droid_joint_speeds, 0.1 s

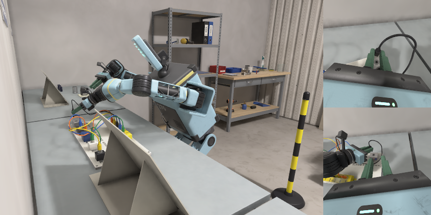R joints 146 66 -86 132 -111 69 58, 526 -230 1092, 81 21 -55, 26 -97 0, 24. L joints 141 -1 -111 78 -124 42 76, 666 -141 969, 73 -41 -55, -49 -87 0, 16. Torso joints 327. Base. Camera 892 1227 1354, -50 -82 -27, -86 52 1

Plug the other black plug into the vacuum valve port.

[0.00, 0.00, 0.00, 0.00, 0.00, 0.00, 0.00, 0.79, 0.00, 0.00, 0.00, 0.00, 0.00, 0.00, 0.00, 1.00, 0.000, 0.000, 0.000, 0.00]
